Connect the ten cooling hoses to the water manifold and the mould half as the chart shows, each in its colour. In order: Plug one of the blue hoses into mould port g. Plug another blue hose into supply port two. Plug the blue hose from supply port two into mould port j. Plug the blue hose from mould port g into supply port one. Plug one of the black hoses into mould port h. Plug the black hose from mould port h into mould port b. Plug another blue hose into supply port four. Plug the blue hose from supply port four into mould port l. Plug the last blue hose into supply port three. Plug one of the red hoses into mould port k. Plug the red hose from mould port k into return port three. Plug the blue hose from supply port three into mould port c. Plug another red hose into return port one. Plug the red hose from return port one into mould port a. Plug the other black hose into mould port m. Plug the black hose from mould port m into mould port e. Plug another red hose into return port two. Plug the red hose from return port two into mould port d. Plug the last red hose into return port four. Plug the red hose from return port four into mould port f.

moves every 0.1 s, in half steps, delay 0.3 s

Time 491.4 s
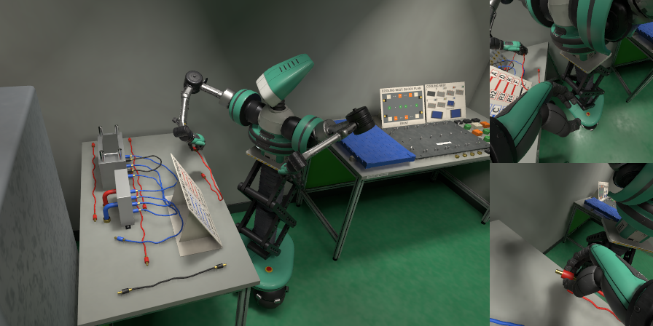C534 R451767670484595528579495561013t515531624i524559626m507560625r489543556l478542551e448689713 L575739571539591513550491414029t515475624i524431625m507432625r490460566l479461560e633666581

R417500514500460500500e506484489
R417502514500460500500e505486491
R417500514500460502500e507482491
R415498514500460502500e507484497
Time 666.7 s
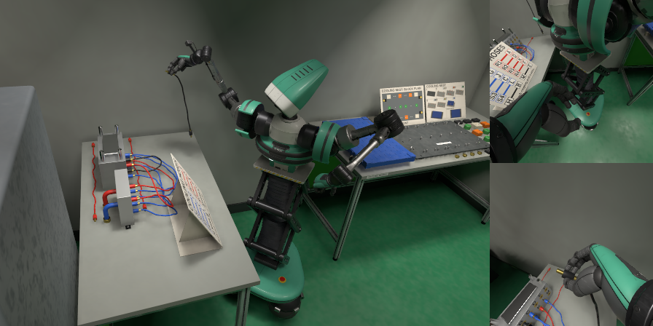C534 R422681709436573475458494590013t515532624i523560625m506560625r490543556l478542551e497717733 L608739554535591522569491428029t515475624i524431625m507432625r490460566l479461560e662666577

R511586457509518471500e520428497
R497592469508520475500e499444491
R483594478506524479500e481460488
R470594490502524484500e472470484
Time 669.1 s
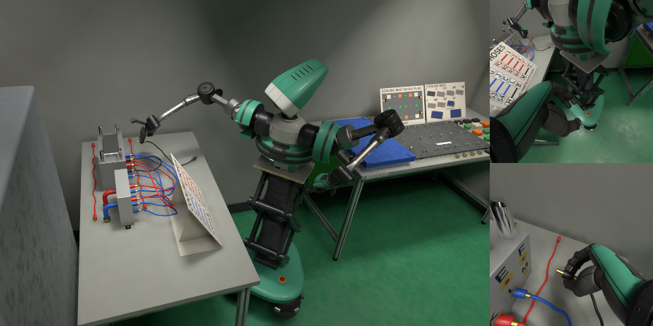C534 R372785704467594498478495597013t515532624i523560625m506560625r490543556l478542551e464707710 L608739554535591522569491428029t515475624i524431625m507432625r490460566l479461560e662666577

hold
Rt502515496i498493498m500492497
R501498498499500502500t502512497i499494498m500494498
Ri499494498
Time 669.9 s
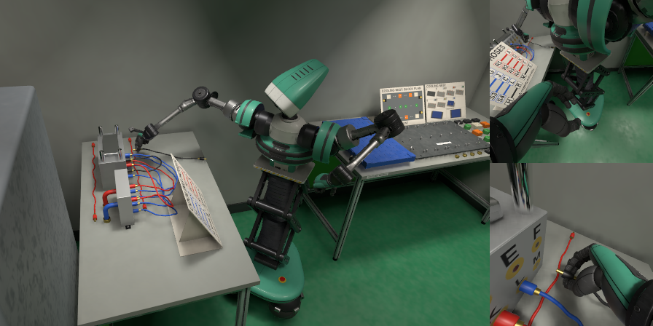C534 R368794703467594494469495595013t515532624i524560625m506560625r490543556l478542551e462709707 L608739554535591522569491428029t515475624i524431625m507432625r490460566l479461560e662666577

R465508486
R459510484499496504500
R461506484
R470502488501498503500t501514495m499493497
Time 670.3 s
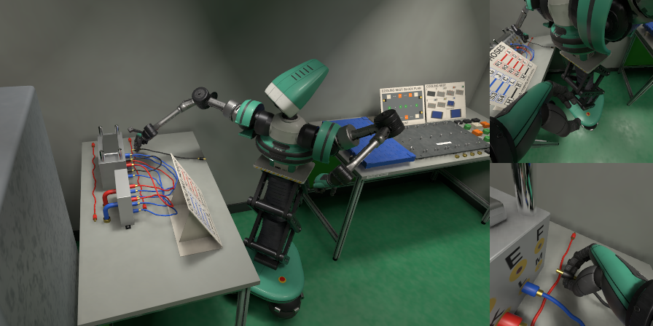C534 R365794702466594493468495594013t516532624i524560625m507560625r490543556l478542551e460711704 L608739554535591522569491428029t515475624i524431625m507432625r490460566l479461560e662666577

R481500493t501513497m499494498
R489500496
R494498500
Rt501513496m500494497
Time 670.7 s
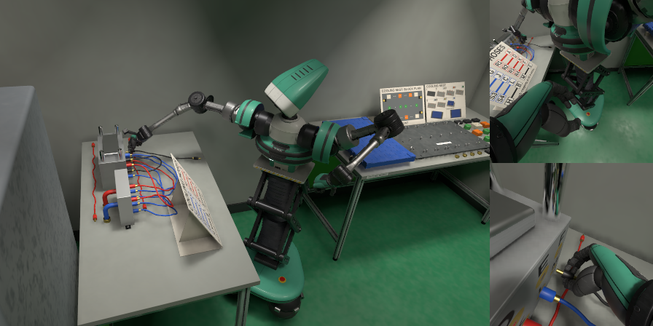C534 R357796699465593493466495594013t516532624i524560625m506560625r490543556l478542551e456715699 L608739554535591522569491428029t515475624i524431625m507432625r490460566l479461560e662666577

R498498499
hold
hold
R494500498500504500500
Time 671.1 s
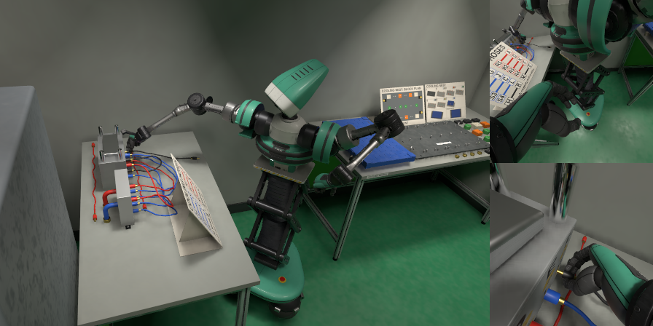C534 R356796699465593493466494594013t515532625i524560625m506561625r490543556l478542551e456715698 L608739554535591522569491428029t515475624i524431625m507432625r490460566l479461560e662666577

R489500496500508500500t502517495i499493498m500492497
R488500493500510500500t503519493i498492497m500491496
R488500493t505522492i498491496m499489495
Rt506524491i498490496m499488494
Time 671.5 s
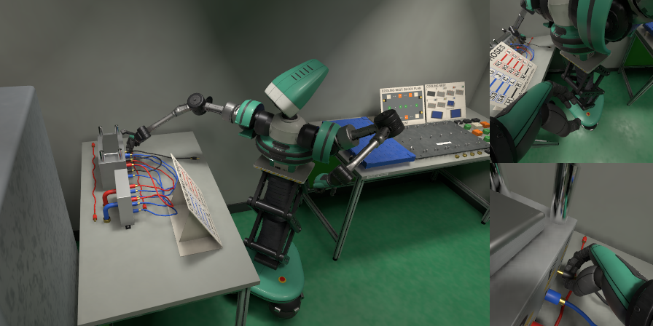C534 R356796699465593494468494595013t514532625i524560625m506561625r490543556l478542551e455716696 L608739554535591522569491428029t515475624i524431625m507432625r490460566l479461560e662666577

R491502496499498502500t507525490m499487494
R493502495
R496502499500498500500
Rt507525491
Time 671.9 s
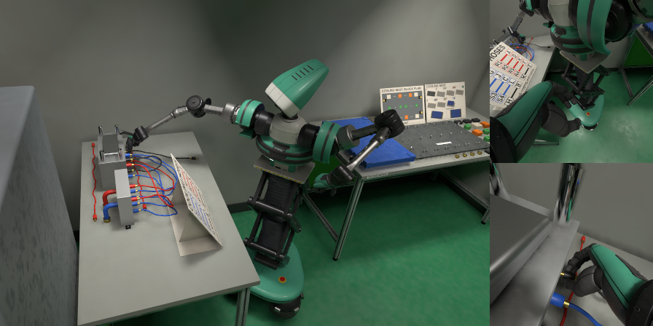C534 R355795699465594495471494596012t512532624i523558624m506561625r490543556l478542551e454717694 L608739554535591522569491428029t515475624i524431625m507432625r490460566l479461560e662666577

hold
Rt506519494i499493498m499490496
Rt502507498i500498499m500497499
R501500498498502499500t500499500i500501500m500501500
R504502500496508500500t500499500i500501500m500501500
R507502503492516503500t500498500i500502500m500502500
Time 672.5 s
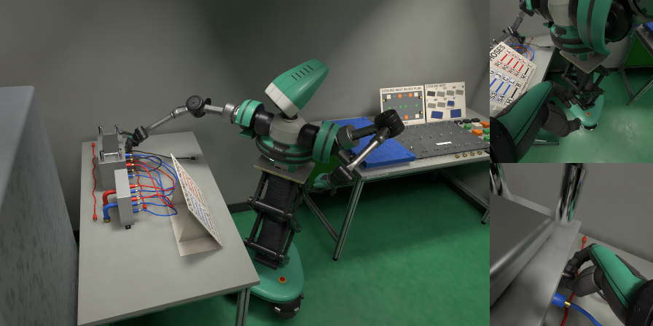C534 R354796698465593495470494595013t513532624i523559625m506561625r490543556l478542551e454717694 L608739554535591522569491428029t515475624i524431625m507432625r490460566l479461560e662666577

R513502505490524504500t500498500i500502500m500502500
R519502507487530506500t500497500i500503500m500503500
R520502508486532507500i500502500
R518502509486532509500t501499500i500502501r500499502l500500503
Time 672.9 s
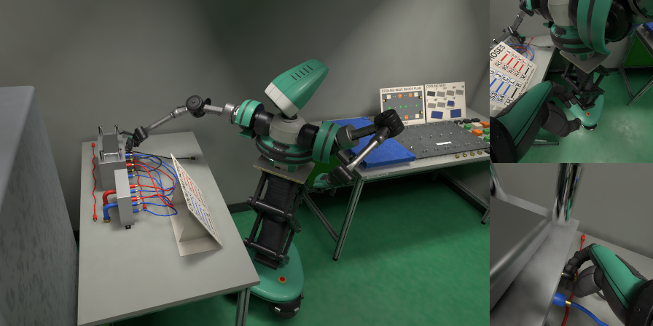C534 R355796699463593494478498597018t513529624i523561625m507563625r490543556l478542551e454717695 L608739554535591522569491428029t515475624i524431625m507432625r490460566l479461560e662666577

R516502509486532509500t502500500i501502501m500501500r500498506l501498505
R517502507488532508500r500498504l501497504
R515502506491526507500r500497504l501498503
R511502504493520506500i500501500r500498503l500499502
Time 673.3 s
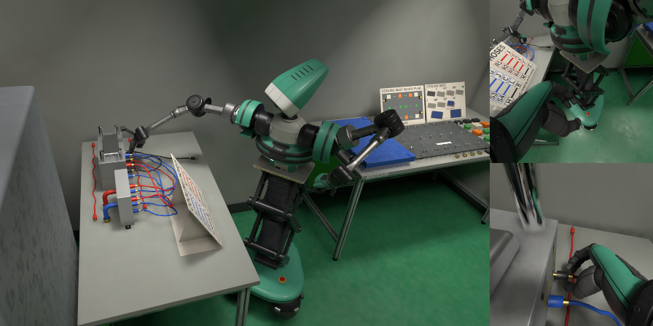C534 R359796700456590493500507600023t513527624i523564625m507566625r490543557l478542553e455716696 L608739554535591522569491428029t515475624i524431625m507432625r490460566l479461560e662666577

hold
Rr500500502l500500502
Rr500500502
Rl501500502
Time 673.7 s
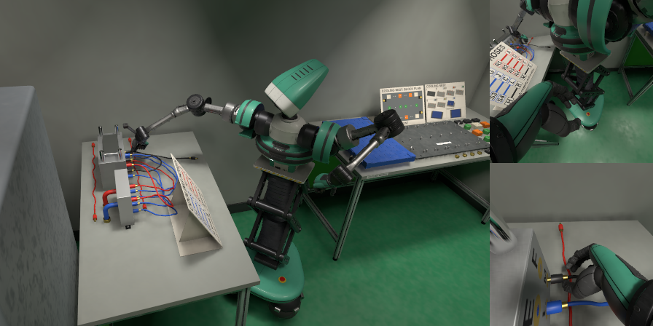C534 R361797702451587496517514598023t515527624i524565626m507566625r490539562l478539557e455716696 L608739554535591522569491428029t515475624i524431625m507432625r490460566l479461560e662666577

Rt500503500i500497500m500497500r500501502
Rt500505500i500494500m500495500l500500501
Rt500505500m500495500
Rt501500500i500494500m500495500
Rt500499500i500494500m500495500
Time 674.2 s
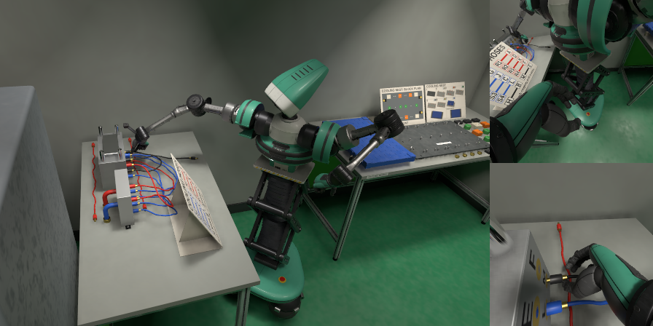C534 R361797701451587496517514598019t515529624i524563626m507564625r491540566l479539560e455716696 L608739554535591522569491428029t515475624i524431625m507432625r490460566l479461560e662666577

Ri500494500m500495500
Ri500494500m500494500
Ri500494500m500494500
Ri500493499m500493499
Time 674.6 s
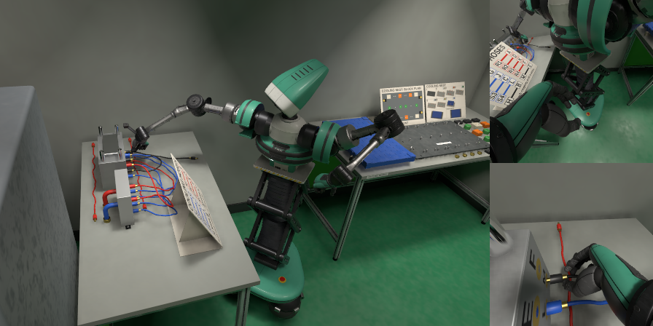C534 R361797701451587496517514598013t515529625i524556626m507558626r491540566l478539560e455716696 L608739554535591522569491428029t515475624i524431625m507432625r490460566l479461560e662666577

Rm500493499
Ri500496499m499492499
Rt501507499m499497499
Rt501513498i499497499m499495497r500500498l500500498
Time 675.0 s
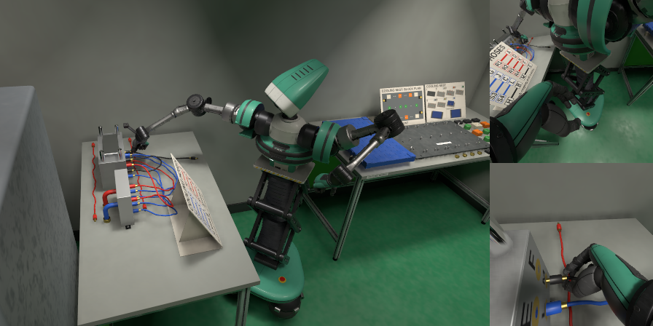C534 R361797701451587496517514598008t514527625i524548625m507553626r491540566l478539560e455716696 L608739554535591522569491428029t515475624i524431625m507432625r490460566l479461560e662666577

Rt502514497i498497499r500500497l501500497
Rm499494497
Rm499493497r499500497l501501498
Ri499496498l500501498
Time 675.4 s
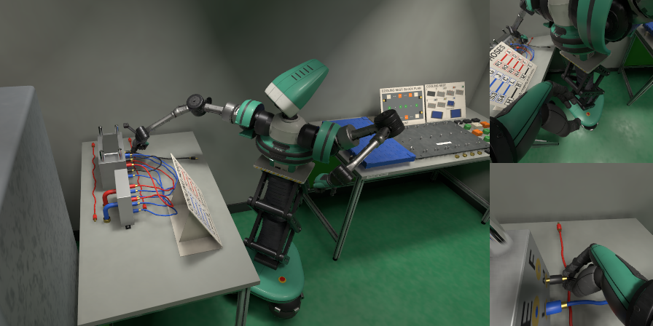C534 R361797701451587496517514598005t514529625i524547625m507552627r491540564l479539558e455716696 L608739554535591522569491428029t515475624i524431625m507432625r490460566l479461560e662666577

Rr500501498
R498500499r500501499
R493502497
R486502492i499497499
R482502491
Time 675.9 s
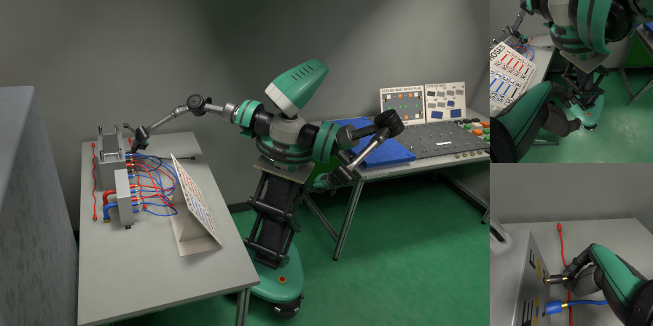C534 R361797701451587496517514598005t514529625i524547624m506552627r490541561l479540555e455716696 L608739554535591522569491428029t515475624i524431625m507432625r490460566l479461560e662666577

R478504489
R477504489
R477506489
R479504487
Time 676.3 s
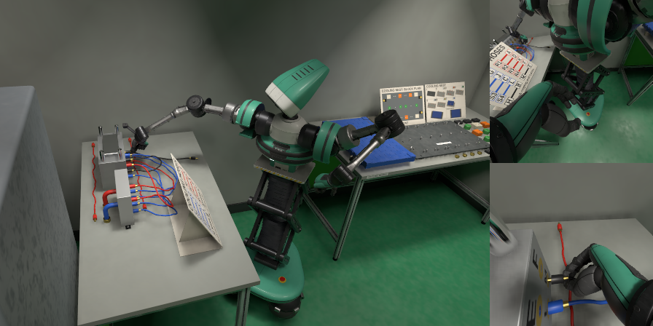C534 R360797701451587497517513598003t512531624i524547624m506553627r490541561l479540555e454718694 L609739554535591522569491428029t515475624i524431625m507432625r490460566l479461560e662666577

R482502484497500501500
R482500486
R482500491
R486504497
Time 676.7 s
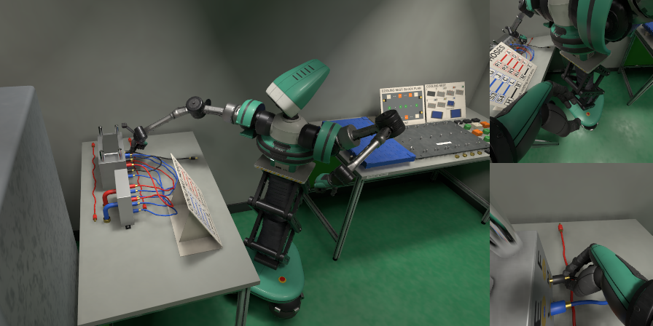C534 R359796701451587497517513598003t511532624i524547625m506554627r490541561l479540555e454718693 L609739554535591522569491428029t515475624i524431625m507432625r490460566l479461560e662666577

R488508497
R488508493
R489508489
hold
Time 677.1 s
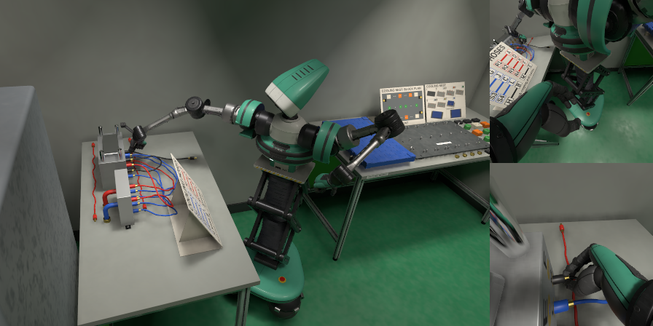C534 R358796701451587496517514598003t511532624i524547625m506554627r490541561l479540555e453718692 L609739554535591522569491428029t515475624i524431625m507432625r490460566l479461560e662666577

hold
hold
R495508496
R503508499
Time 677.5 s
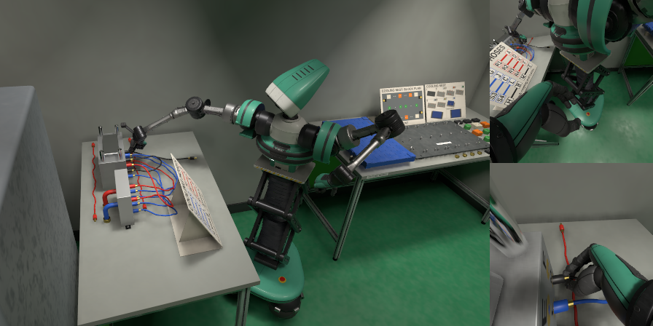C534 R358796700451587497517514598003t511532624i524547625m506554627r490541561l479540555e453718692 L609739554535591522569491428029t515475624i524431625m507432625r490460566l479461560e662666577

R508508501
R509506504
hold
hold
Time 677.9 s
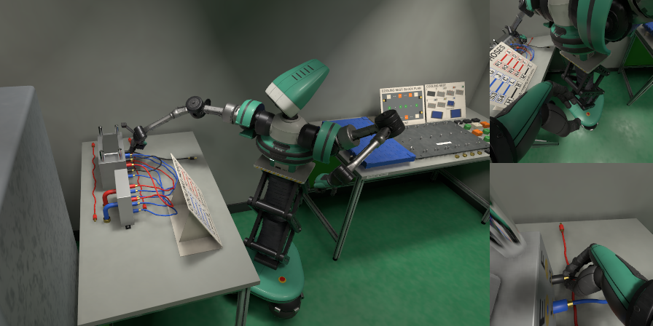C534 R359796700451587496517514598003t512532624i524547625m506554627r490541561l479540555e454717694 L608739554535591522569491428029t515475624i524431625m507432625r490460566l479461560e662666577

hold
Rt503509498i499498500m500494497
Rt502503499i501507501m500503498r500500502l500500502
Rt502497499i500517501m500512498r500498503l500499503
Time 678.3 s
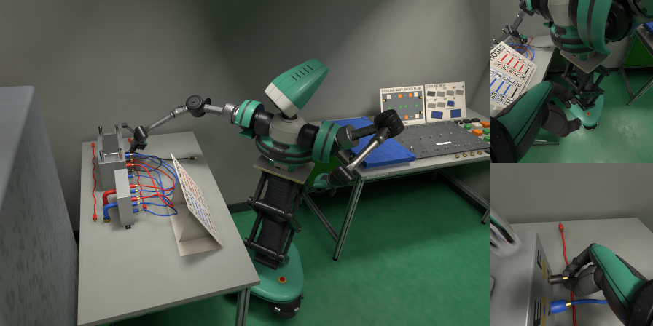C534 R359796701450587496517515597004t513531625i524547625m506553627r490541561l479540555e454717695 L608739554535591522569491428029t515475624i524431625m507432625r490460566l479461560e662666577

Rt501495499i501519501m499514498r500498503
Rt500495500i500518500m500513499r500499503l501499502
Ri500509499m500506500
Rl500500501
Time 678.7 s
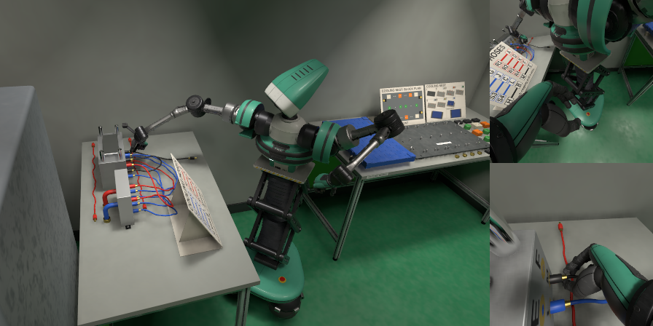C534 R360797701451587496517514597022t515527624i524563626m506565625r490539564l478539558e454717695 L608739554535591522569491428029t515475624i524431625m507432625r490460566l479461560e662666577

Rm500499500r500501501
R504490500t500501500
R512474503
R522450504500508500500e518482537
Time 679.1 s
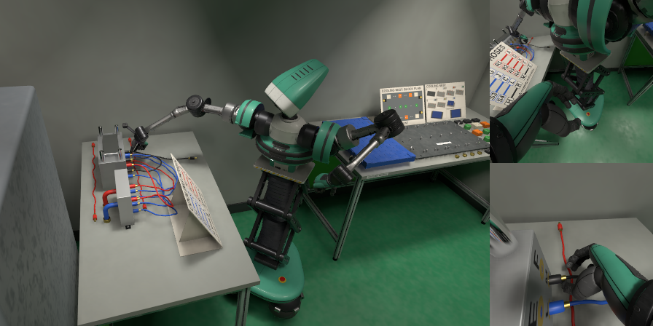C534 R360797701451587496517514597029t515524624i524568625m506569625r490540566l479539559e454717695 L608739554535591522569491428029t515475624i524431625m507432625r490460566l479461560e662666577

R533430504498520499500e522480541
R540420501498530499500e522486537
R543416500498536499500
R542426497496540499500
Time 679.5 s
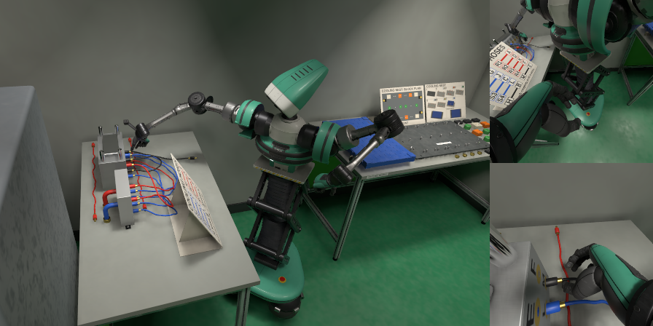C534 R364788702451587499523514596028t515525624i524569625m506568625r490540566l478539559e458713701 L608739554535591522569491428029t515475624i524431625m507432625r490460566l479461560e662667577

R541434499494542500500
R539448498493540501500
R539464498490540504500
R539480498487540506500
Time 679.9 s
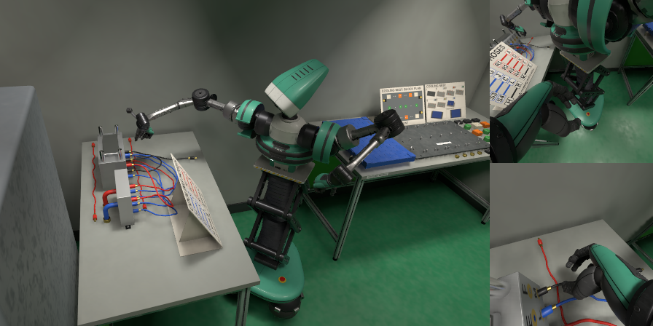C534 R373772702452587509548517586028t515525624i524569625m506568625r490540566l478539559e461711706 L608739554535591522569491428029t515475624i524431625m507432625r490460566l479461560e662666577

R539492500486538509500
R536498501485536511500
R537500500487536512500
R537500500487536512500
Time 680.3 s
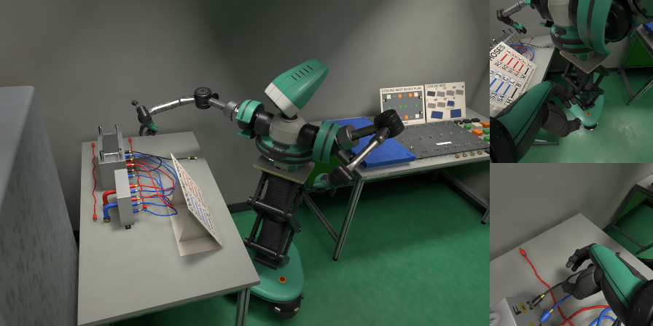C534 R382767702451586515570528566028t515525624i524569625m506568625r490540566l478539559e463710709 L608739554535591522569491428029t515475624i524431625m507432625r490460566l479461560e662666577

R539500500488536515500e520504525
R537500500488536515500e524506527
R538500498490536515500e523506524
R537502500491536516500
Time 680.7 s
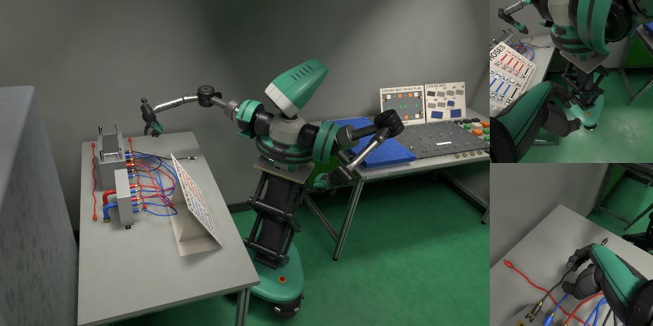C534 R389767702448583520580539546028t515525624i524569625m506568625r490540566l478539559e467709714 L608739554535591522569491428029t515475624i524431625m507432625r490460566l479461560e662666577

R537502500491536516500
R538500498493536517500
R539500498495538513500
R539500498497538507500
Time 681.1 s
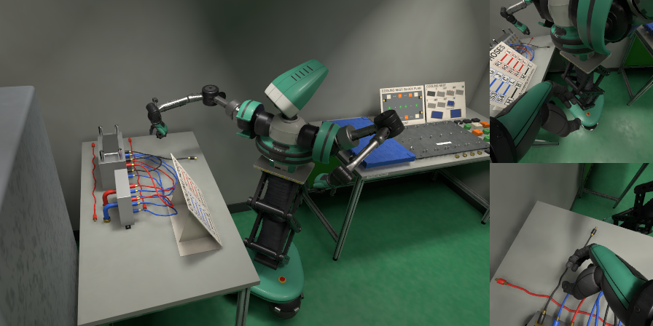C534 R396767702444578529583551521028t515525624i524569625m506568625r490540566l478539559e473710719 L608739554535591522569491428029t515475624i524431625m507432625r490460566l479461560e662666577

R537500500498540499500
R535500499497540492500e497482497
R535498499496538488500e494474493
R533498498495538485500e491472490
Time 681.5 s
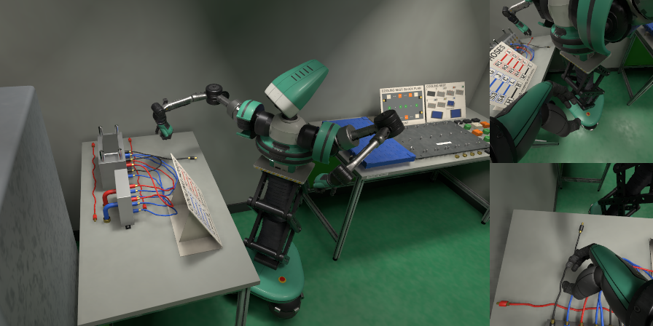C534 R405767702450575542582557497028t515525624i524569625m506568625r490540566l478539559e476710722 L608739554535591522569491428029t515475624i524431625m507432625r490460566l479461560e662666577

R532498500495538485500e493476491
R532498500493538484500e497472492
R533498503493538486500e504482500
R533498503490538487500e507494505
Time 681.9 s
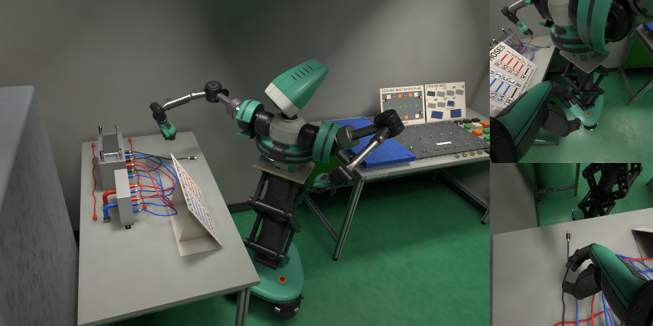C534 R412767702470581551583548472028t515525624i524569625m506568625r490540566l478539559e475704720 L608739554535591522569491428029t515475624i524431625m507432625r490460566l479461560e662666577

R533498503490536487500
R533498503490538487500
R533502503489538489500
R533510503488538491500
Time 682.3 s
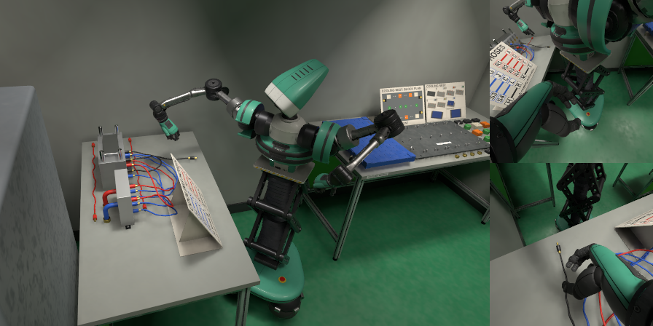C534 R420767702491586550577538448028t515525624i524569625m506568625r490540566l478539559e476702721 L608739554535591522569491428029t515475624i524431625m507432625r490460566l479461560e662666577

R535522503490538494500
R539540505493540497500e532510523
R542560504496540500500e535514525
R542576502497540501500e534514522
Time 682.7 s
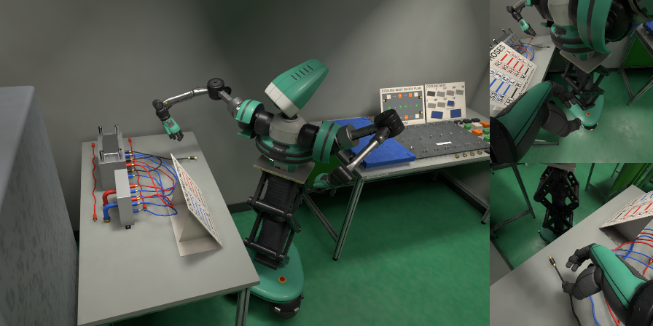C534 R429770702512590542559528424028t515525624i524569625m506568625r490540566l478539559e480702724 L608739554535591522569491428029t515475624i524431625m507432625r490460566l479461560e662666577

R542586502499540502500e531514519
R538580502499536504500
R530564501499528504500
R519540501499518502500
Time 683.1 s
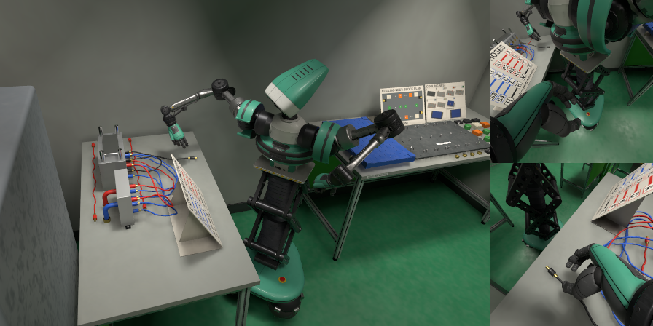C534 R437784702522590537538527411028t515525624i524569625m506568625r490540566l478539559e487705728 L608739554535591522569491428029t515475624i524431625m507432625r490460566l479461560e662666577

R508518501
hold
hold
R503504508492504499500
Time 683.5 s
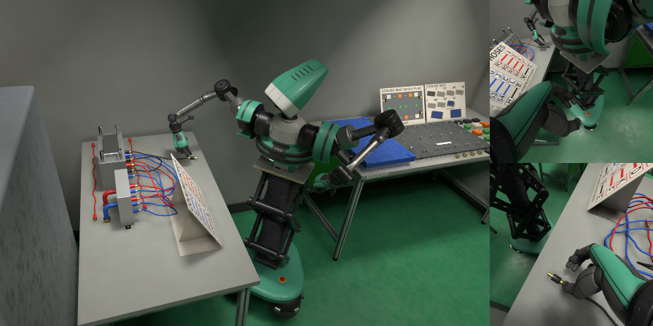C534 R441794702526591533524527407028t515525624i524569625m506568625r490540566l478539559e490706730 L608739554535591522569491428029t515475624i524431625m507432625r490460566l479461560e662666577

R507512514482508497500
R509518521472512495500
R510522523466512493500e522546511
R511530526464512492500
